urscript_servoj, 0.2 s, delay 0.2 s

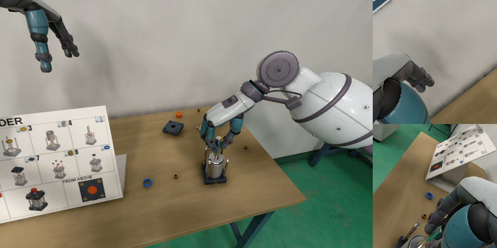R joints 85 52 -43 120 101 -83 -29, 575 -140 1009, -2 1 -100, 0 100 1, 8, tips 22 43 153, 34 71 154, 8 71 154. L joints 99 41 -24 106 53 -115 31, 742 306 1233, 0 0 -100, -100 0 0, 119, tips 21 14 152, 30 -130 154, 6 -130 154. Torso joints 400. Base. Camera 234 -8 1363, 79 -7 -62, -9 -100 0
servoj([1.4856, 0.9122, -0.7433, 2.0946, 1.7552, -1.4557, -0.5095]) # right
rq_move(238) # right
set_thumb([0.022, 0.043, 0.153]) # right
set_index([0.034, 0.071, 0.154]) # right
set_middle([0.008, 0.071, 0.154]) # right
servoj([1.7339, 0.7150, -0.4121, 1.8430, 0.9278, -2.0154, 0.5458]) # left
rq_move(0) # left
set_thumb([0.021, 0.014, 0.152]) # left
set_index([0.030, -0.130, 0.154]) # left
set_middle([0.006, -0.130, 0.154]) # left
set_torso([0.400])
set_base([0.000, 0.000, 0.0000])

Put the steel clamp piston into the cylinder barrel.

servoj([1.4270, 0.9191, -0.7574, 2.0972, 1.7127, -1.4179, -0.5443]) # right
rq_move(255) # right
set_thumb([0.023, 0.065, 0.145]) # right
set_index([0.031, 0.059, 0.150]) # right
set_middle([0.008, 0.060, 0.149]) # right
set_base([0.000, 0.000, 0.0002])
